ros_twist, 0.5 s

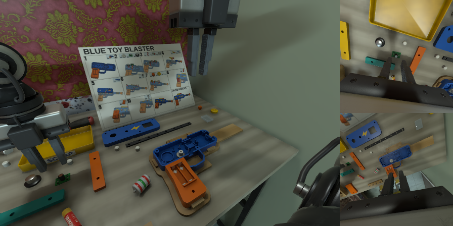R 322 -269 243, 0 0 -100, -26 -97 0, 15. L 434 39 63, 0 0 -100, -4 -100 0, 26. Base. Head -35 30. Camera 114 -52 308, 71 -50 -50, -57 -82 0

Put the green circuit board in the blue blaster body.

right_twist: {linear: {x: 0.000, y: 0.000, z: 0.000}, angular: {x: 0.00, y: 0.00, z: 0.00}}
right_gripper: {position: 0.015}
left_twist: {linear: {x: 0.000, y: 0.000, z: -0.060}, angular: {x: 0.00, y: 0.00, z: 0.00}}
left_gripper: {position: 0.026}
cmd_vel: {linear: {x: 0.000, y: 0.000}, angular: {z: 0.000}}
head: {pan: 0.00, tilt: 0.00}
